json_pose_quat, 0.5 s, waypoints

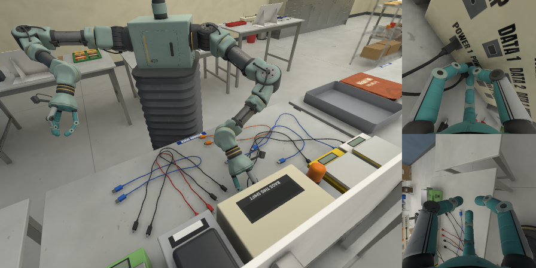R 502 -335 223, 74 0 -67, -67 0 -74, 27, tips 0 -21 146, 19 11 147, -18 11 147. L 625 405 51, 66 46 -60, 49 34 80, 5, tips 0 6 144, 12 -4 146, -12 -4 146. Base. Camera 1042 270 670, -77 -9 -63, -8 100 -4
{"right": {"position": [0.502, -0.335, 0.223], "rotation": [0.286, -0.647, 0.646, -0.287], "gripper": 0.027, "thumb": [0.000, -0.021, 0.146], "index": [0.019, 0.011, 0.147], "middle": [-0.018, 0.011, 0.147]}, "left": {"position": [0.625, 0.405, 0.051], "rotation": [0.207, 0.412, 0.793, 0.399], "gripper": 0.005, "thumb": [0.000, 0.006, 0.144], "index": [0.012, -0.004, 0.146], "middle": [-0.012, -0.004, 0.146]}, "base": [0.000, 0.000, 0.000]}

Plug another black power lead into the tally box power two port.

{"right": {"position": [0.502, -0.334, 0.223]}, "left": {"position": [0.582, 0.413, 0.073], "rotation": [0.209, 0.417, 0.791, 0.396], "gripper": 0.025, "thumb": [0.000, 0.019, 0.146], "index": [0.019, -0.010, 0.146], "middle": [-0.020, -0.011, 0.146]}}
